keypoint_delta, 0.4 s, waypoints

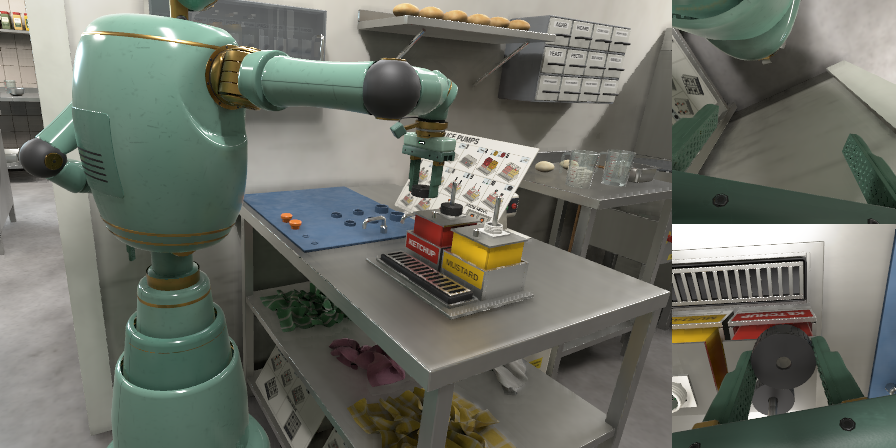R 209 238 991, -1 100 1, -62 -1 78, 48. L -532 561 1263, -1 100 2, -99 -1 17, 110. Base. Camera 1271, 2 32 95, 100 -5 0

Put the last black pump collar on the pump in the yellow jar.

R631449419496499506508500490 L500500500 B500500500
